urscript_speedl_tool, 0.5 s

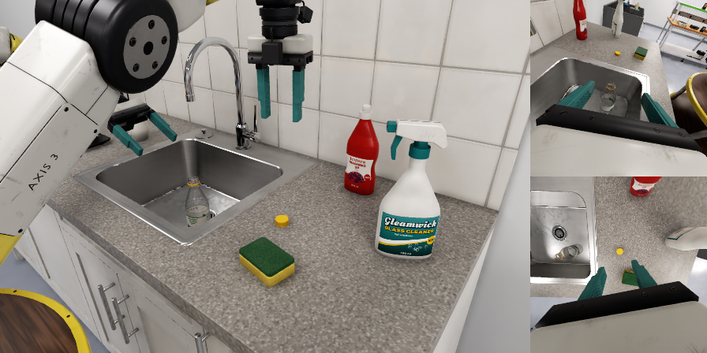R 23 220 688, 0 100 0, 90 0 -43, 55. L -296 345 870, 71 50 -50, -58 0 -82, 100. Camera 1384, -2 46 89, 100 4 0

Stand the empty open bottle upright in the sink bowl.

halt
